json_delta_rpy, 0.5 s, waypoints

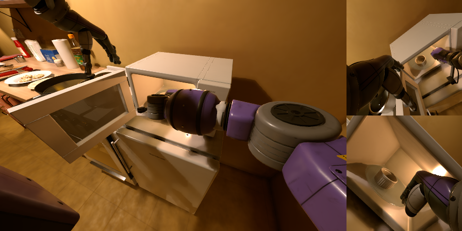R 603 207 58, 48 -6 -87, 87 18 46, 0, tips 21 44 80, 17 48 125, 6 44 75, -10 40 67. L 448 392 271, 0 0 -100, -100 0 0, 96, tips 15 12 123, 21 -106 124, 4 -106 125, -13 -107 122. Camera 173 33 392, 70 29 -65, 39 -92 0

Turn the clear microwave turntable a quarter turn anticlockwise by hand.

{"right": {"position": {"x": -97.2, "y": 37.4, "z": 13.0}, "rotation": {"roll": 7.2, "pitch": 6.1, "yaw": -0.1}, "thumb": {"thumb_x": 0.0, "thumb_y": 0.1, "thumb_z": -0.5}, "index": {"index_x": -0.5, "index_y": 0.2, "index_z": 0.0}, "middle": {"middle_x": -0.3, "middle_y": -0.3, "middle_z": 0.2}, "ring": {"ring_x": 0.0, "ring_y": 0.0, "ring_z": -0.1}}, "left": {"position": {"x": -0.1, "y": 0.1, "z": -0.2}}}
